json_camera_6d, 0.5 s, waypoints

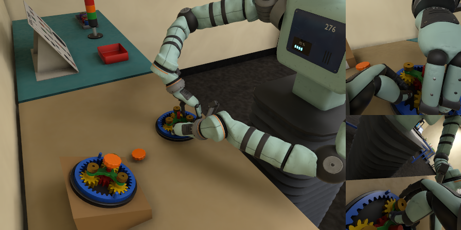R 59 10 945, 0 80 60, 84 33 -44, 34, tips 17 15 105, 18 62 106, 3 62 105. L 27 55 939, -6 18 98, 100 -4 7, 0, tips 14 -31 104, 13 -49 105, 5 -37 63. Base. Camera 620, 0 -80 -60
{"right": {"position": [0.059, 0.010, 0.945], "rotation": [0.548, -0.498, 0.672, 0.836, 0.331, -0.437], "gripper": 0.034, "thumb": [0.017, 0.015, 0.105], "index": [0.018, 0.062, 0.106], "middle": [0.003, 0.062, 0.105]}, "left": {"position": [0.027, 0.055, 0.939], "rotation": [-0.056, -0.983, 0.173, 0.996, -0.044, 0.072], "gripper": 0.000, "thumb": [0.014, -0.031, 0.104], "index": [0.013, -0.049, 0.105], "middle": [0.005, -0.037, 0.063]}, "base": [0.000, 0.000, 0.000]}

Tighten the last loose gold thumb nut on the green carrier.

{"right": {"position": [0.058, 0.011, 0.942], "rotation": [-0.099, -0.596, 0.797, 0.995, -0.064, 0.076], "gripper": 0.006, "thumb": [0.013, 0.025, 0.104], "index": [0.018, 0.052, 0.106], "middle": [0.003, 0.054, 0.105]}, "left": {"position": [0.026, 0.064, 0.945], "rotation": [-0.060, -0.981, 0.182, 0.996, -0.048, 0.071], "gripper": 0.004, "thumb": [0.005, -0.028, 0.104], "index": [0.012, -0.051, 0.106], "middle": [0.006, -0.037, 0.063]}, "base": [0.000, 0.000, 0.000]}
